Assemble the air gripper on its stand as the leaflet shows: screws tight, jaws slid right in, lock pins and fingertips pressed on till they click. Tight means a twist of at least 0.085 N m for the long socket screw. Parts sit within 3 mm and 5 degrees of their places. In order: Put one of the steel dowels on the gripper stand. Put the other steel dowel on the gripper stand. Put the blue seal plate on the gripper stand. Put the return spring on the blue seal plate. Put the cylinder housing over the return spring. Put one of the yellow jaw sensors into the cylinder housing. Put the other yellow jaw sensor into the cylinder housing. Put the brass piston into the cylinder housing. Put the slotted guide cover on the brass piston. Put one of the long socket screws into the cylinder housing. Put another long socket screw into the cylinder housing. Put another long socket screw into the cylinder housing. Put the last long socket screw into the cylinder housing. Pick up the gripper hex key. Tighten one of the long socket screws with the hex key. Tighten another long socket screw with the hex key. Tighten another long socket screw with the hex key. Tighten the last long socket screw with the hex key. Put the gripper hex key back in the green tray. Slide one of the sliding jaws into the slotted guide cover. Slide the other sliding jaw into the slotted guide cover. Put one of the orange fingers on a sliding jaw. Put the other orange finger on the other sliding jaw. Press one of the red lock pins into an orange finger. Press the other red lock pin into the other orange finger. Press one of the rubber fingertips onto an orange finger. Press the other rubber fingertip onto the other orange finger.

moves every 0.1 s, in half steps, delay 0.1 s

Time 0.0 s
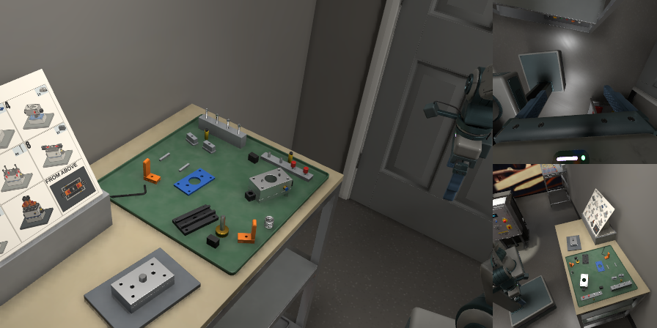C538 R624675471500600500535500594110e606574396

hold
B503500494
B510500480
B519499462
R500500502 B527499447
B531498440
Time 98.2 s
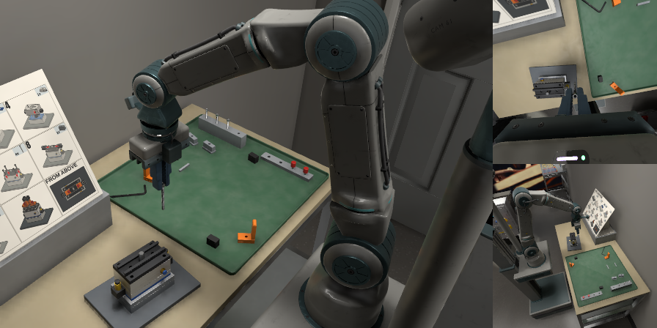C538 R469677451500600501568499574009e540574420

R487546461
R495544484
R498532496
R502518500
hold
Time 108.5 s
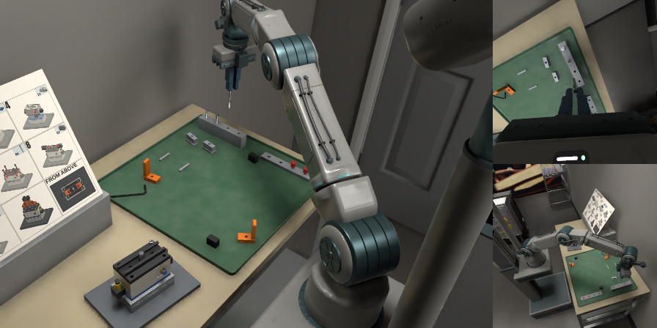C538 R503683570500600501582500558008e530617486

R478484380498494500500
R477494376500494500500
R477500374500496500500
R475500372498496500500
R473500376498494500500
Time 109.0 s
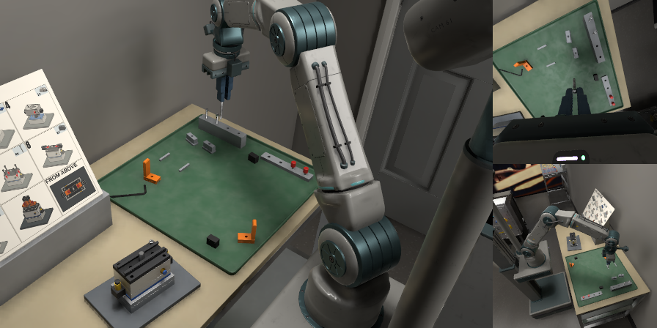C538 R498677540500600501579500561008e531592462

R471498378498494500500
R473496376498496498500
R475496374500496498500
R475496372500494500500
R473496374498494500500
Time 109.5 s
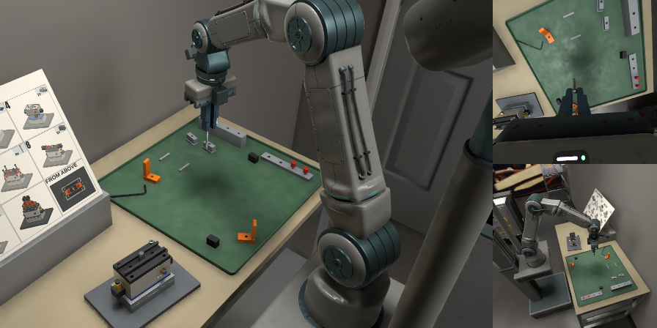C538 R490677505500600501576499565008e536580440

R473498374498496500500
R473500372498496500500
R473496370498494500500
R471494372500494500500
R469498373500494500500
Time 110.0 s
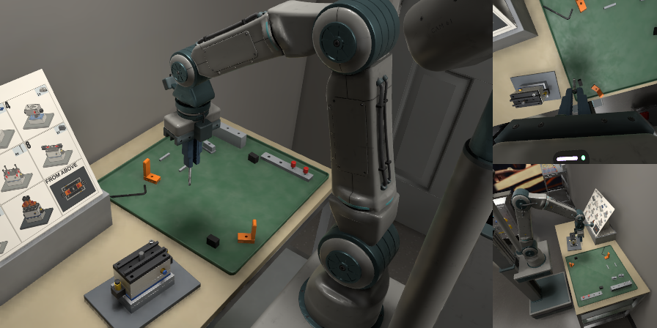C538 R483676470500600501573499568008e544574424

R469500375498496500500
R474506386498496500500
R479512398498496500500
R487526427
R491542457
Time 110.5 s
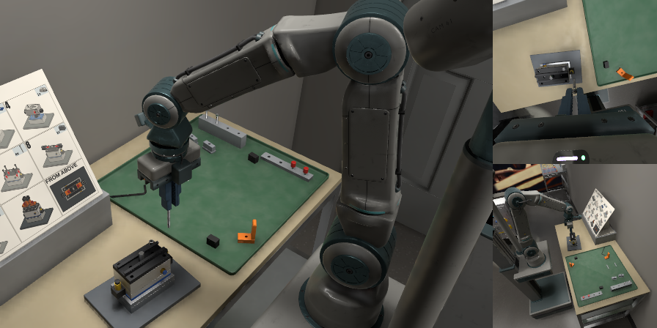C538 R476677438501600501570499571008e548573416

R497544484500498500500
R500534496
R502520498
hold
hold
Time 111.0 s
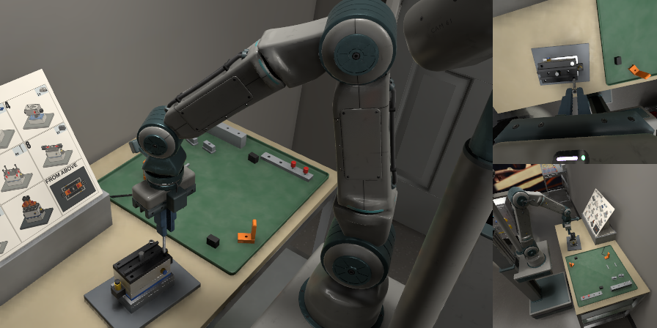C538 R475687432500600501569499572008e543574417

hold
hold
R498504502
R498508500500500498500
R500510500
R500510500
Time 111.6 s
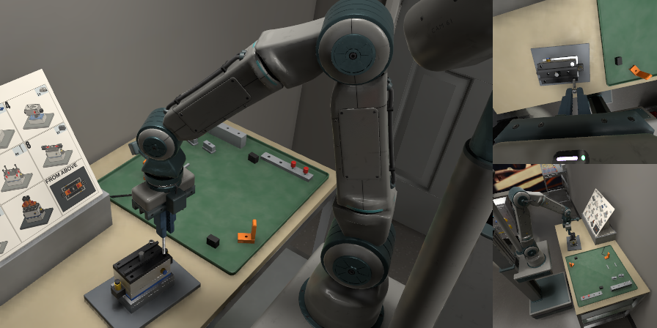C538 R475688432501600501569499572008e542574417

R500512500
R500512500
R500512500
R502510500
R500510500
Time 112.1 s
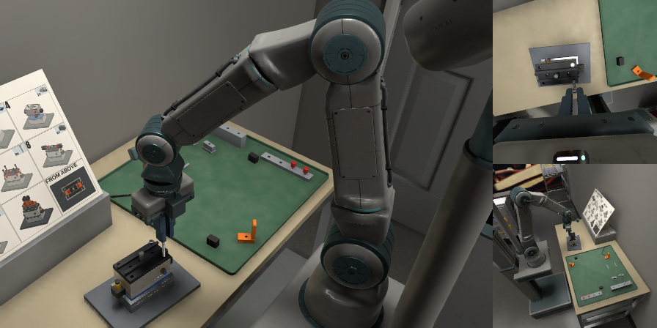C538 R475691432501600501569498572008e539574418

R500512500
R500512500
R500510502
R500510502
R500512500
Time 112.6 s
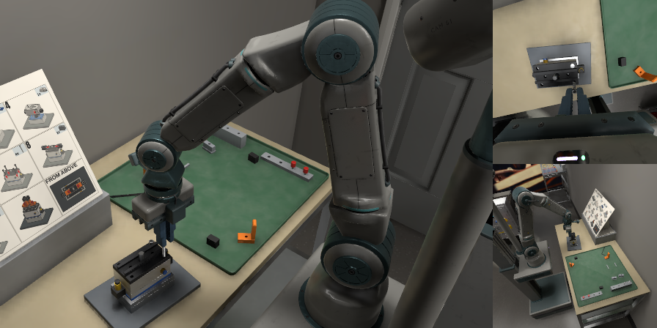C538 R475694432501600501569498572008e537575419

R500512500
R500510500
R500510500
R500512500
R502512500
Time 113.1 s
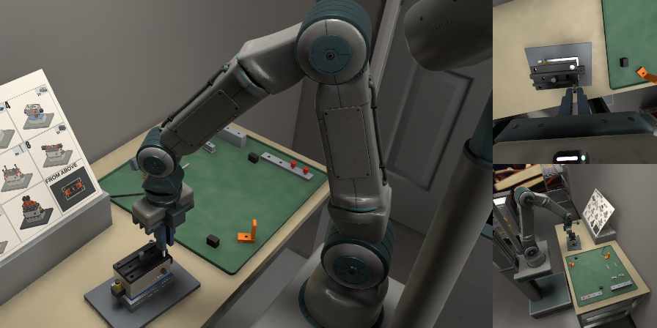C538 R475697432501600501569498572008e535576420

R502510500
R500510500
R500512500
R500512500
R500510500
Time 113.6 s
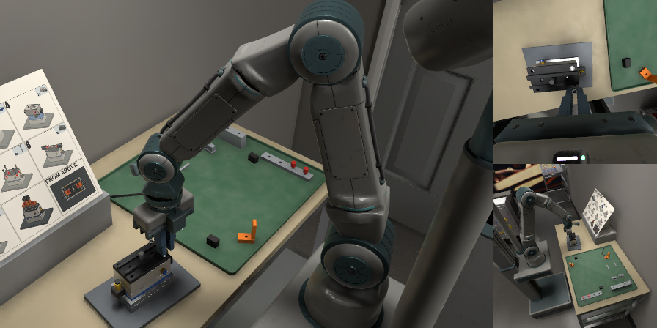C538 R475700432501600501569498572008e533576420

R500510500
R500512500
R500512500
R500510500
R500508500
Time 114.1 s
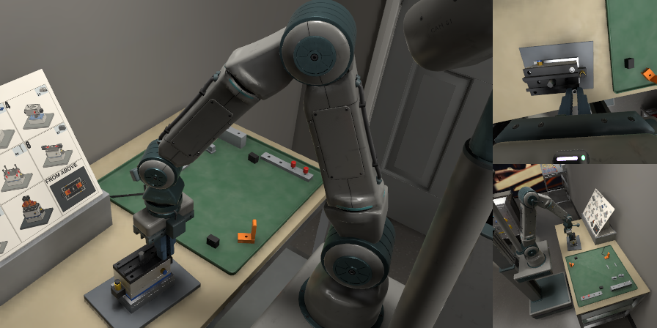C538 R475703432501600501569498572008e530577421

R500506502
hold
hold
R500500500
hold
hold
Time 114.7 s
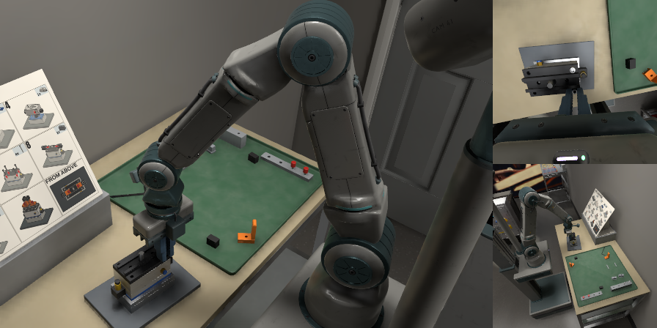C538 R475704432501600501569498572008e530578421

hold
R500500500500500500514
R500500500500500500508
hold
hold
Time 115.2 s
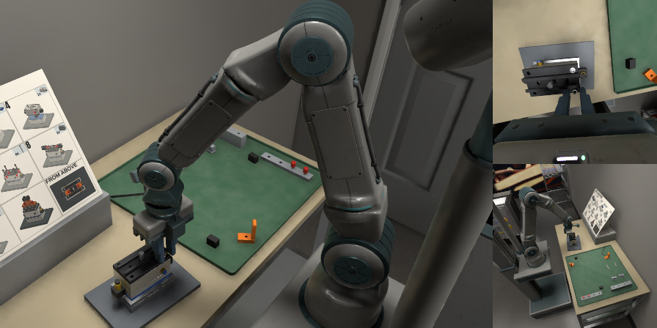C538 R475704432501600501569498572016e530578421

R500496502
R500484502
R502466506
R504444526500502500500
R506436555500502500508
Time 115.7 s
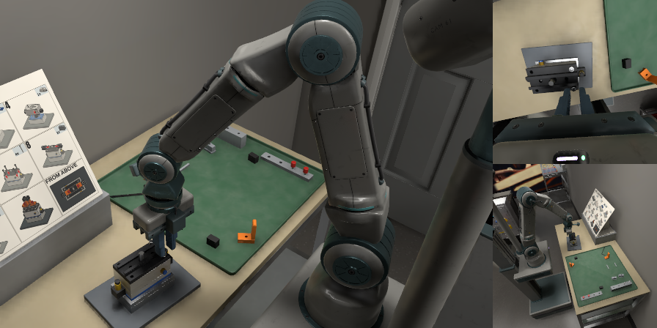C538 R475699433501600501569498572016e533577421

R512460591502502500500
R516490617502504502500
R519504630500504502500
R521504632502504500500
R521500630502504500500
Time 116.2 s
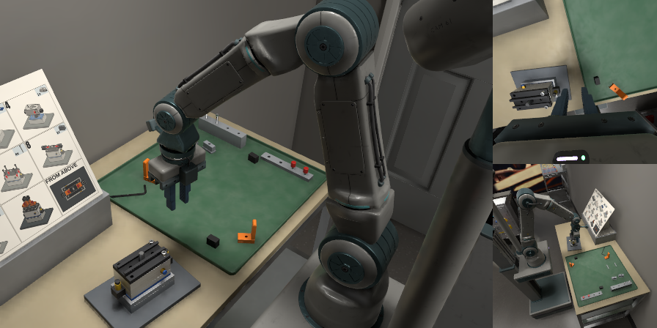C538 R479692462500600501571499570024e537576426

R521498630502504502500
R521500628502504502500
R521500626502504502500
R517500626502504502500
R515500627504506500500
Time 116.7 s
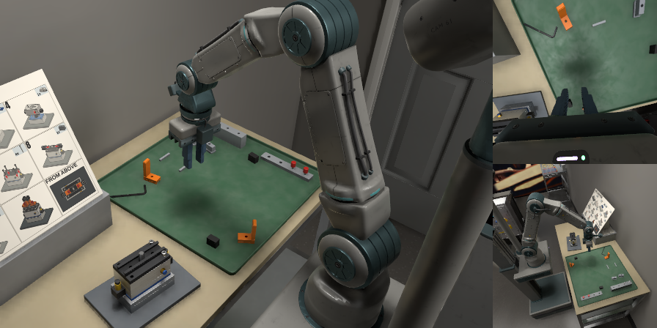C538 R484692497499600502574500567024e533581440

R517500630
R519502630502504502500
R521504630502504502500
R519502630502504502500
R517502626502504502500
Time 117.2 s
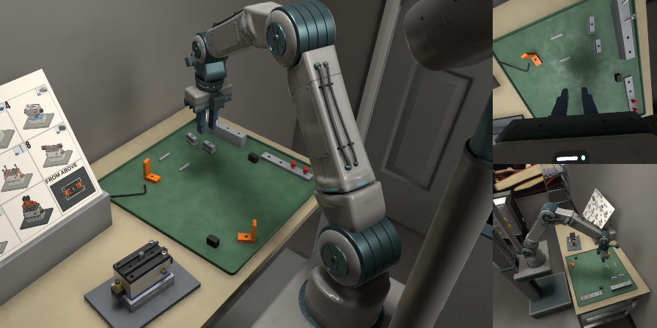C538 R489692532498600503577499564024e529592459

R517500624504504502500
R515500625504504502500
R513502623502504502500
R514508615502504502500
R513516601
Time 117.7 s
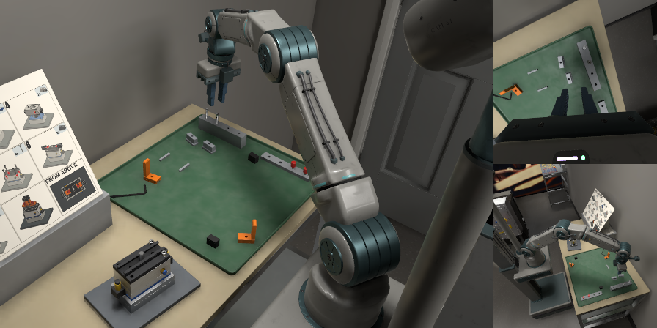C538 R493693566497600504579500561024e528612481

R507538567502502500500
R502558532502502500500
R499550510
R500534502
R500518500
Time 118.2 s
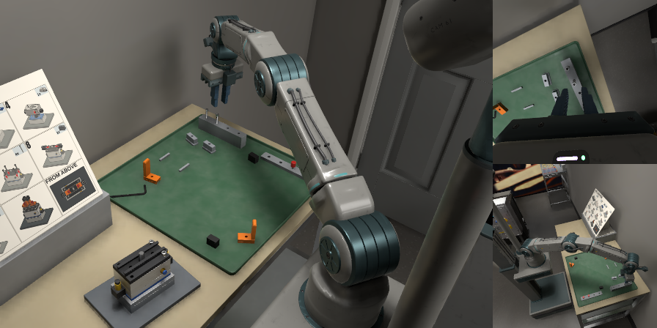C538 R495703578496600505580500560024e528633493

hold
hold
hold
R500512498
R500524496
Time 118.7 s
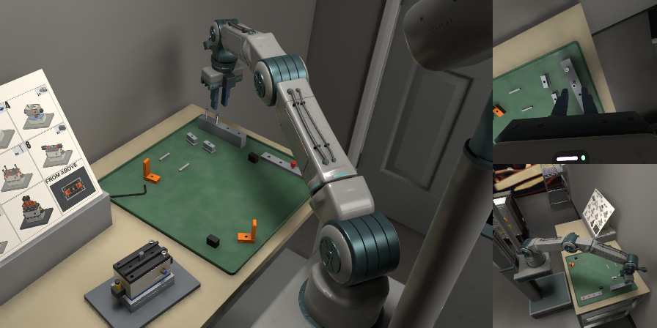C538 R495705578496600506580499560024e528633493

R500532496
R500532498
R500528500
R500518500
R500508500
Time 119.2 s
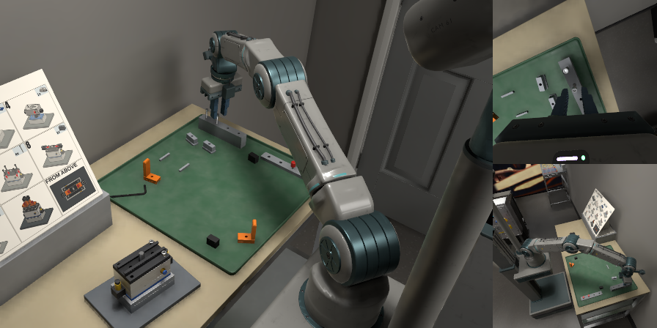C538 R495713578496600506580500560024e527634494

R500502500
hold
R500500500500500500476
hold
hold
hold
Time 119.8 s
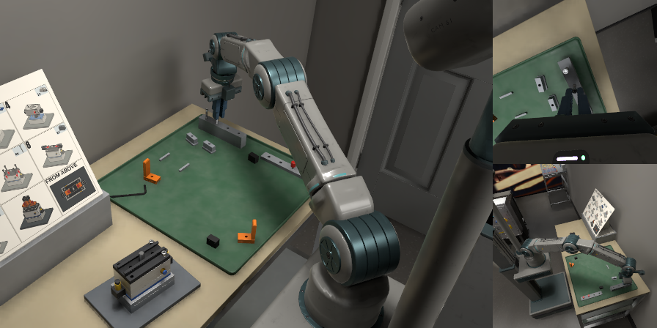C538 R495714578496600506580500560009e527635494

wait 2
R500482500
R500462500
R502448500
R502442498
R502424498
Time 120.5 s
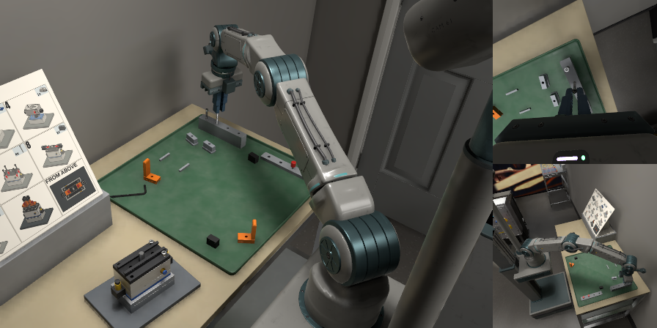C538 R495707578496600506580499560009e528632493

R502404496
R501388490
R495388482
R487426455500498500500
R483470429
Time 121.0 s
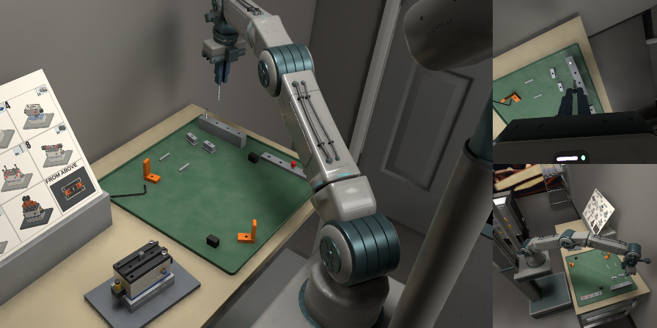C538 R495681576496600506580499560009e529624490

R480490410500498500500
R478496390500496500500
R473498372498496500500
R473496366498496500500
R473496370
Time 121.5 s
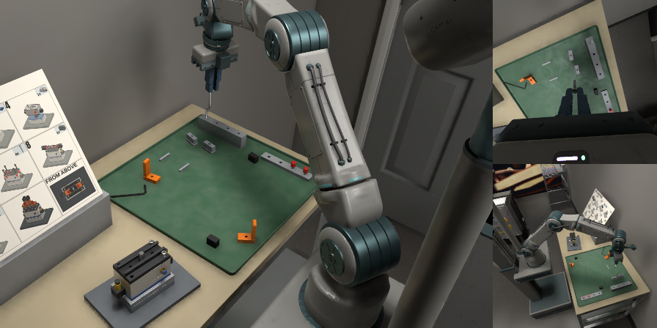C538 R489677549496600506578499562009e530598469

R473498370498496500500
R471500368
R473500370498496498500
R475500372498496498500
R473498372500496500500
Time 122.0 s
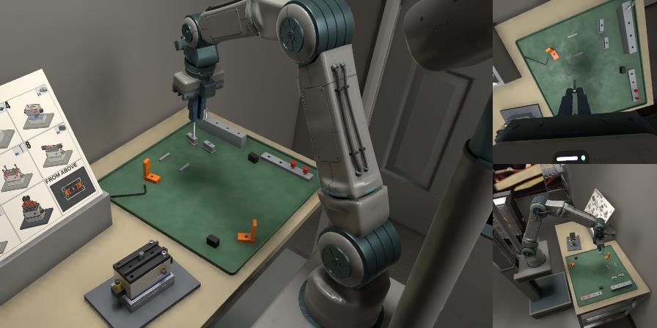C538 R482676514496600506576499565009e533583446

R471496370500496500500
R471496368498496500500
R471498370498496500500
R471500368
R471500368498496500500
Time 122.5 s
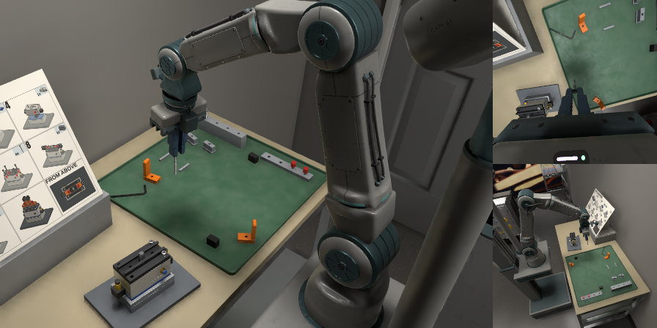C538 R474676478496600506574499568009e539576428

R469498369
R471498372500496500500
R473500372500496500500
R473502372498496500500
R476506380498496500500
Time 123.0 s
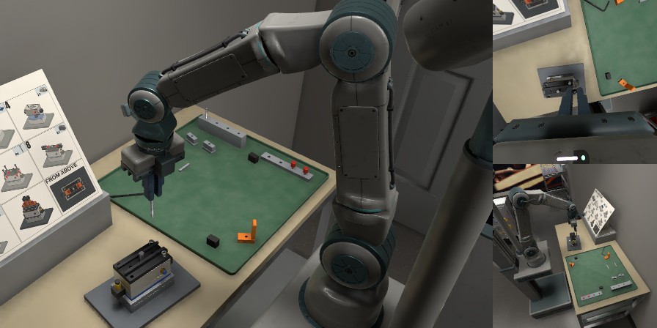C538 R466676442495600506571499570009e543573418

R479512394500496500500
R483528427
R489544459
R495546484
R498534496
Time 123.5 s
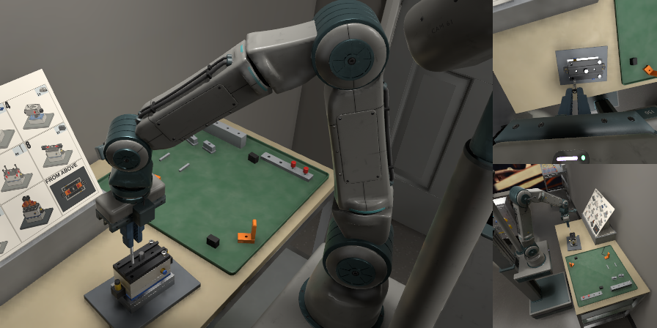C538 R462682418496600506570499572009e538575415

R500518500
hold
hold
hold
R500502500
R500506500498500500500
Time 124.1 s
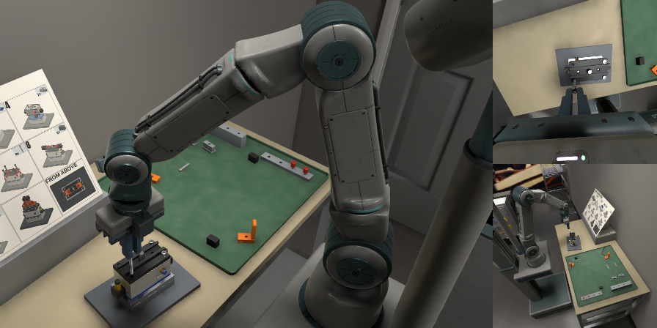C538 R461687417495600506570499572009e535575415

R500510500
R500512500
R500512500
R500510500
R500510500
